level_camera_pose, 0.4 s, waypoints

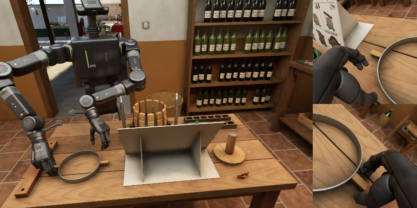R -490 644 637, 13 99 5, 39 0 -92, 40, tips 16 19 124, 23 74 126, 7 74 125, -10 40 63, -21 39 58. L -304 601 745, -12 97 -21, -86 1 51, 58, tips 15 -10 124, 24 -83 125, 6 -83 126, -10 -40 66, -21 -39 60. Base. Camera 664, -1 45 89, 100 2 0
R378661409513599505539500408040t500500500i500500500m500500500r500500500l500500500 L424650436488597479414501551058t500500500i500500500m500500500r500500500l500500500 B500500500

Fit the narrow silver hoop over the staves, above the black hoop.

R380651404515598510552500415057t500491500i500510500m500509500r500500501l501500501
